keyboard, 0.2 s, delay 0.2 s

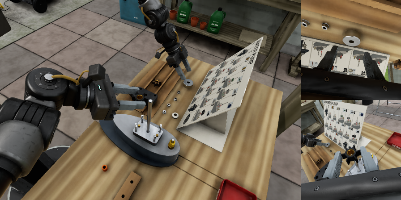R -16 378 314, 85 43 32, 35 0 -94, 41. L 199 600 661, 54 78 -31, 50 0 87, 58. Base. Camera 1468, 4 77 63, 100 -5 0

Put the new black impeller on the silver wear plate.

R> d7 f1 w2 x10
